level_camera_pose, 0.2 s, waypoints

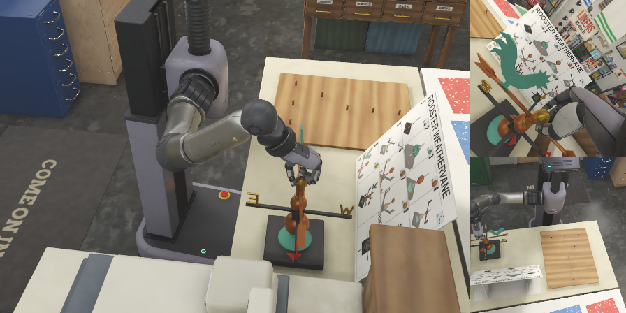R 139 779 775, 0 100 1, 100 0 -8, 11, tips 7 22 104, 14 53 105, 6 38 59, -8 35 53. Base. Camera 1799, -1 67 74, 100 1 0
R535695444500600501600500492011t500500500i500500500m500500500r500500500 B500500500

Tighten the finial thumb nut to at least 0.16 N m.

R535695444500600501600500491014t506496501i499504500r500500499
